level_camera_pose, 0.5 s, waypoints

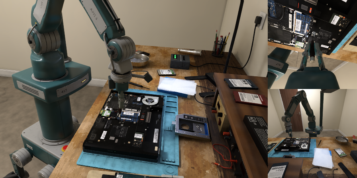R -33 424 638, 0 100 0, 19 0 -98, 9. Camera 540, 1 49 87, 100 -3 0
R492606409500600500519500402009

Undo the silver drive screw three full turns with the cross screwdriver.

R491607410499600501596501472000
